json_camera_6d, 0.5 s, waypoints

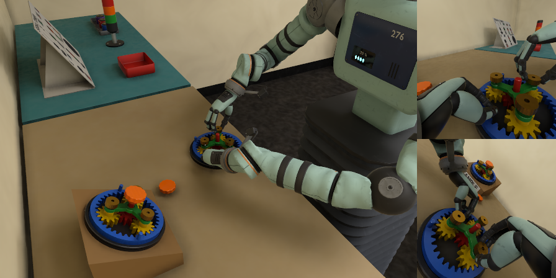R 30 -34 992, -10 85 52, -81 23 -54, 19, tips 9 23 104, 18 54 105, 3 55 105. L 20 57 943, 9 17 98, 99 9 -11, 0, tips 18 -34 103, 15 -41 103, 5 -37 56. Base. Camera 620, 0 -80 -60
{"right": {"position": [0.030, -0.034, 0.992], "rotation": [0.577, 0.479, -0.661, -0.810, 0.232, -0.539], "gripper": 0.019, "thumb": [0.009, 0.023, 0.104], "index": [0.018, 0.054, 0.105], "middle": [0.003, 0.055, 0.105]}, "left": {"position": [0.020, 0.057, 0.943], "rotation": [0.109, -0.981, 0.161, 0.990, 0.093, -0.107], "gripper": 0.000, "thumb": [0.018, -0.034, 0.103], "index": [0.015, -0.041, 0.103], "middle": [0.005, -0.037, 0.056]}, "base": [0.000, 0.000, 0.000]}

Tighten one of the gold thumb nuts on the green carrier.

{"right": {"position": [0.028, -0.041, 0.985], "rotation": [0.991, 0.070, -0.111, -0.131, 0.476, -0.870], "gripper": 0.033, "thumb": [0.013, 0.016, 0.104], "index": [0.018, 0.062, 0.105], "middle": [0.003, 0.063, 0.105]}, "left": {"position": [0.022, 0.064, 0.950], "rotation": [0.105, -0.980, 0.169, 0.990, 0.086, -0.116], "gripper": 0.000, "thumb": [0.014, -0.032, 0.104], "index": [0.014, -0.046, 0.105], "middle": [0.005, -0.037, 0.059]}, "base": [0.000, 0.000, 0.000]}
